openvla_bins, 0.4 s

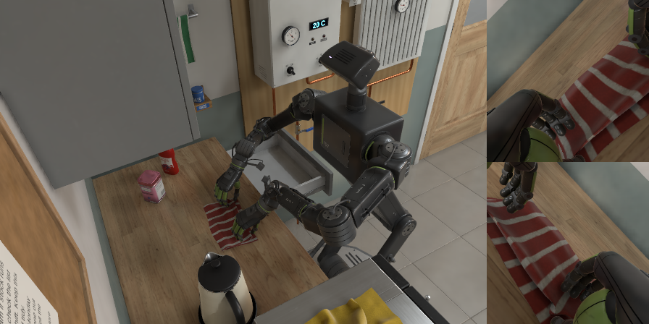R -51 157 1527, 3 82 57, -71 41 -57, 33, tips 15 23 125, 21 70 125, 4 71 125, -13 72 122, -27 73 110. L 11 257 1391, -1 79 61, 98 -11 16, 33, tips 15 -22 124, 21 -71 125, 4 -71 125, -13 -71 122, -28 -73 109. Base. Camera 2002, -9 -78 -62

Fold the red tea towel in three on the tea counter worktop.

132 134 125 127 120 120 89 128 128 128 128 128 128 128 128 128 128 128 128 128 128 128 129 130 130 128 130 129 89 128 128 128 128 128 128 128 128 128 128 128 128 128 128 128 128 128 128
